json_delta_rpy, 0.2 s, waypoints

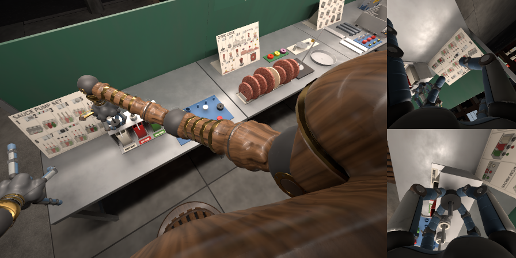R 757 111 987, 0 1 -100, 86 -51 -1, 45, tips 0 -33 178, 31 0 179, 1 31 178, -33 0 179. L 571 440 1081, 75 2 -66, -3 100 0, 57, tips 0 39 179, 146 0 158, 0 -38 179, -145 0 158. Base. Camera 98 -26 1772, 45 -25 -86, -48 -88 1

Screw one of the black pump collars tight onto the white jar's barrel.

{"right": {"position": {"x": -0.6, "y": -3.1, "z": 0.8}, "rotation": {"roll": -0.4, "pitch": 0.0, "yaw": -44.1}, "grip": 0.16, "thumb": {"thumb_x": 0.0, "thumb_y": 10.1, "thumb_z": -4.6}, "index": {"index_x": -15.6, "index_y": 1.9, "index_z": -7.1}, "middle": {"middle_x": -6.4, "middle_y": -13.6, "middle_z": -6.1}, "ring": {"ring_x": 16.5, "ring_y": -3.3, "ring_z": -6.9}}, "left": {"position": {"x": -0.6, "y": -0.9, "z": 0.6}, "rotation": {"roll": 0.1, "pitch": -0.3, "yaw": -0.1}, "grip": 0.30, "thumb": {"thumb_x": 0.0, "thumb_y": 0.2, "thumb_z": 0.1}, "index": {"index_x": 0.0, "index_y": 0.0, "index_z": 0.2}, "middle": {"middle_x": 0.0, "middle_y": -0.3, "middle_z": 0.1}, "ring": {"ring_x": -1.3, "ring_y": 0.0, "ring_z": -0.5}}, "base": {"forward": 0.0, "left": 0.2, "turn_left": 0.0}}
